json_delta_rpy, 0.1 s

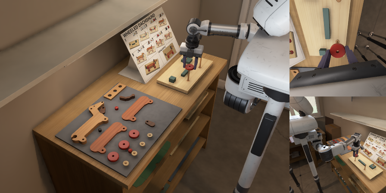R 575 -271 121, 0 0 -100, -97 -25 0, 45. Base. Camera 88 900 956, 42 -64 -64, -84 -54 -1

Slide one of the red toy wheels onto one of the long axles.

{"arm": {"position": {"x": 0.3, "y": 0.2, "z": -2.9}, "grip": 0.34}}
